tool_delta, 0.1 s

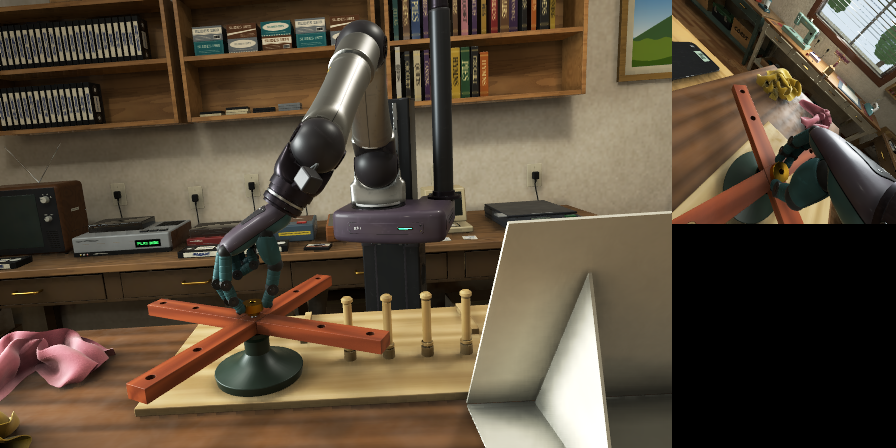R -133 223 625, 1 100 -1, -99 1 -17, 22, tips 16 28 124, 24 64 126, 7 66 126, -10 43 56, -22 42 51. Base. Camera 348, -1 19 98, 100 7 0

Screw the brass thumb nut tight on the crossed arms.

R499497501499498566485t501506499i499495499m500496499r500500501l501499500 B500500500
